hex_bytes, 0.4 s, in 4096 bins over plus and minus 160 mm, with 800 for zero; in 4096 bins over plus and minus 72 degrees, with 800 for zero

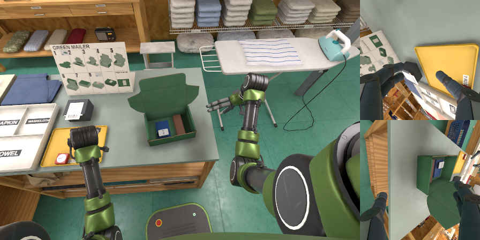R 192 696 496, -69 73 -1, -69 -66 -31, 126, tips 0 -76 146, 12 74 147, -12 74 147. L -404 711 347, -26 71 65, -36 56 -75, 62, tips 0 40 146, 12 -39 146, -12 -39 146. Base. Camera 850, 0 85 53, 100 0 0

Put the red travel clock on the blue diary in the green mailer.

800800800800800800000800800800800800800800800800530AF19076CA99AB79822800800800800800800800800800800800800
